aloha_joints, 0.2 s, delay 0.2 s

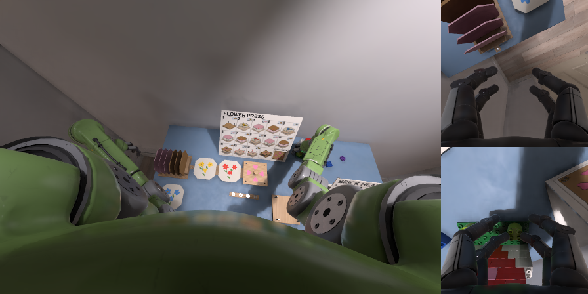R joints 32 20 9 55 148 102 51, 477 -446 821, -1 0 -100, 42 91 0, 47, tips 18 -32 147, 18 31 147, -18 18 144, -18 -17 144. L joints 53 -28 64 75 58 -146 -21, 291 473 991, -1 0 -100, -89 45 0, 58, tips 19 37 146, 18 -37 147, -18 -37 147, -18 37 146. Torso joints 842. Base. Camera 93 6 1666, 41 4 -91, 11 -99 0
[0.919, -0.488, 1.123, 1.309, 1.013, -2.540, -0.370, 0.46, 0.019, 0.037, 0.146, 0.018, -0.037, 0.147, -0.018, -0.037, 0.147, -0.018, 0.037, 0.146, 0.561, 0.344, 0.156, 0.968, 2.589, 1.776, 0.895, 0.37, 0.018, -0.032, 0.147, 0.018, 0.031, 0.147, -0.018, 0.018, 0.144, -0.018, -0.017, 0.144, 0.842, 0.000, 0.000, 0.000]

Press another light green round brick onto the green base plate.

[0.918, -0.488, 1.123, 1.308, 1.013, -2.540, -0.369, 0.46, 0.019, 0.037, 0.146, 0.018, -0.037, 0.147, -0.018, -0.037, 0.147, -0.018, 0.037, 0.146, 0.561, 0.349, 0.150, 0.960, 2.594, 1.765, 0.900, 0.38, 0.018, -0.031, 0.147, 0.018, 0.031, 0.147, -0.018, 0.005, 0.139, -0.018, -0.004, 0.139, 0.842, 0.000, 0.000, 0.000]
